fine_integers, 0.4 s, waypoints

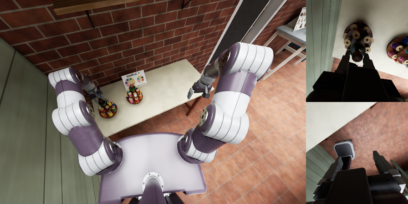R 386 -339 1132, 0 0 -100, 0 -100 0, 94. L 494 371 1012, -4 -1 -100, 50 -86 -1, 41. Base. Camera 10 -6 1741, 51 -5 -86, -10 -100 0
38557,-33936,113177,31413,1,-29,9400,49391,37096,101228,30293,8193,-607,4115,0,0,0

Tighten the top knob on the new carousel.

38548,-33955,113170,31414,1,-45,9400,49519,37044,101229,22939,21198,-243,4114,1,7,0
